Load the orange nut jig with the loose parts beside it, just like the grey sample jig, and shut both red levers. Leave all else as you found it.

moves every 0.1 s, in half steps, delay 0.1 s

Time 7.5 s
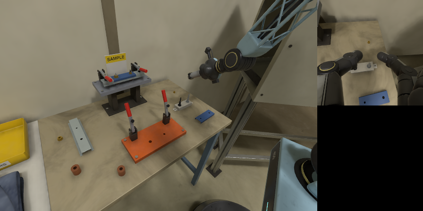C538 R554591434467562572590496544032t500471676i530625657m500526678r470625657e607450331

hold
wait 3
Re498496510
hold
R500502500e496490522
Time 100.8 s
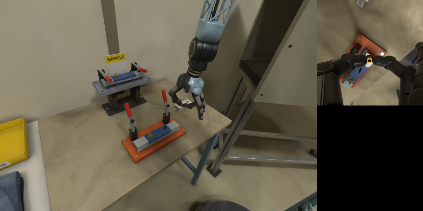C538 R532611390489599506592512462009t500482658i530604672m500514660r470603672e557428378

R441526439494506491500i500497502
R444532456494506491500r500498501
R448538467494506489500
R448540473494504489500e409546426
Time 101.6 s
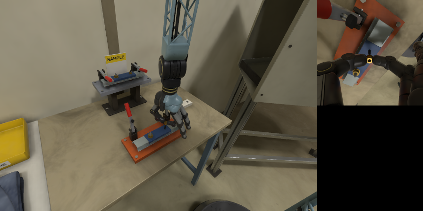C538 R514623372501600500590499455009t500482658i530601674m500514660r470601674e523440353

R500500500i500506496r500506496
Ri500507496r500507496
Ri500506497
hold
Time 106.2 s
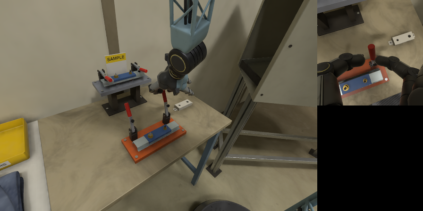C538 R511591395482578559595499531020t500477657i530625657m500521660r470624657e514429312

R479486561537456520500
R477502554529462518500e470576557
R479512543520474514500e473572543
R482516529513486509500
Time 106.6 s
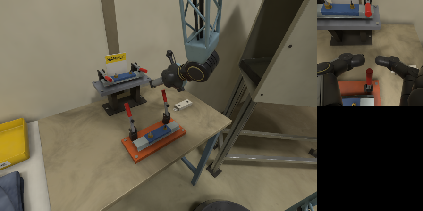C538 R505589407456561566583499556020t500477657i530625657m500521660r470624657e510439321

R488512518505494505500
hold
hold
hold
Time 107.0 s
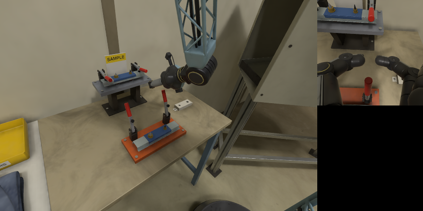C538 R503591410452558566581500559020t500477657i530625657m500521660r470624657e508446325

R500500500
R502504500t500502500m500498500
R504516499t500505500m500495500
R509534494
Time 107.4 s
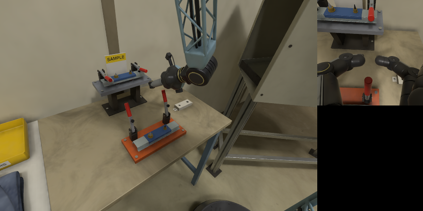C538 R503591410451557566580500559018t500478657i530625657m500520660r470624657e508446325

R515548487t500504500m500495500
R520550480500502500500t500503500m500495500e479554504
R532528462496502497500t500503500m500495500e487524491
R542504443491500494500t500503500m500495500e500490482
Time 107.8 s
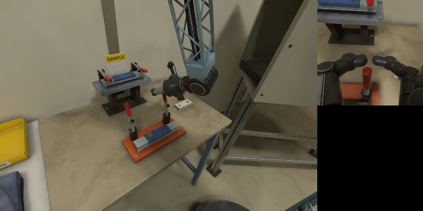C538 R507600407452558566581500559008t500483658i530625657m500514660r470624657e504455327

R550490433487500491500t500499500m500495500
R553490431486500491500t500500499m500498500
R550500433486500489500t500502498i500499501m500498498r500499501e509470486
R548510434486500489500t500504498i500496503m500496497r500494505e504484489
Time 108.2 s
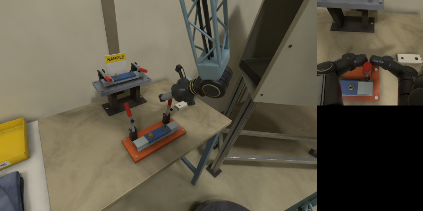C538 R517599393456566561581500559003t500482658i530625657m500509660r470624657e505450324

R548524434484500489500t500506497i500492507m500494496r500493506e499496494
R547534438482500488500i500492506r500492506e499504504
R544546444484500489500t500506498i500492506m500495498r500492506
R539552451486500489500i500492506r500492506
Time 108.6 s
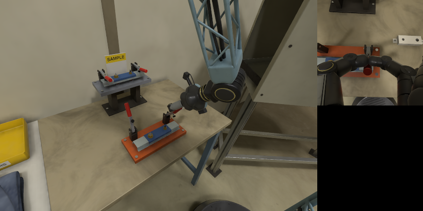C538 R526604380461575554581500559000t500486657i530616664m500505657r470617664e505449322

R529556457487498491500i500492505r500492505
R522552470491498494500i500492505m500495498r500492505e484548509
R517546479493500494500t500505498i500492505m500494498r500492505
R509536484493500494500i500492505r500492505
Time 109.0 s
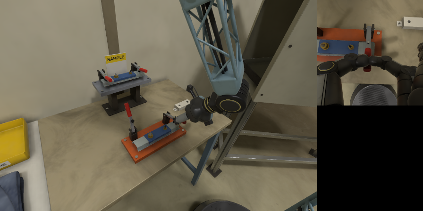C538 R532615372465580548581500559000t500487657i530607670m500506658r470607670e503457324

R506528489t500503499i500492505m500496499r500492505
R507524493495500497500t500501499i500496502m500500501r500495503
Rt500501499i500503498r500501499
R500504498t500501499i500506496r500506496
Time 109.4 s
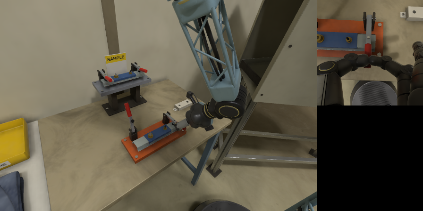C538 R533621370467583545581500559000t500487658i530599675m500506659r470599675e501463326

Ri500507495m500499499r500508495
R500500500i500506496r500507496
Ri500505497r500505497
R500490500i500504498r500504498
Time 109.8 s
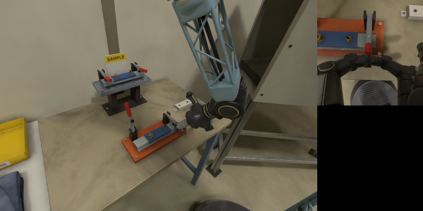C538 R533621370467583545581500559000t500486658i530607670m500507659r470607670e501463326

R498474502e508470491
R479454502502500502500e511446474
R451440500507500506500r500500499
R418432500511500506500r500501499
